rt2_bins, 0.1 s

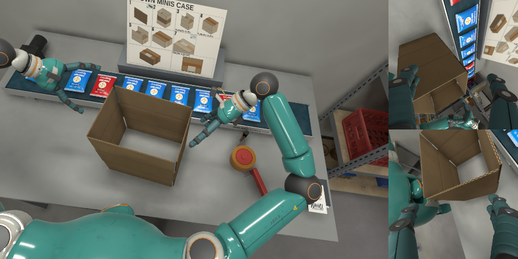R 422 -192 1114, -29 59 -76, 82 -26 -51, 126, tips 0 -75 145, 12 74 147, -12 74 147. L 515 189 1116, 26 -59 -77, 82 -28 49, 126, tips 0 75 145, 12 -74 147, -12 -74 147. Base. Camera 92 -134 1745, 47 -5 -88, 11 -99 11

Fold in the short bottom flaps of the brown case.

0 120 130 136 119 138 125 0 128 128 128 128 128 128 128 128 128 132 126 136 136 118 125 0 128 128 128 128 128 128 128 128 128 128 128 128
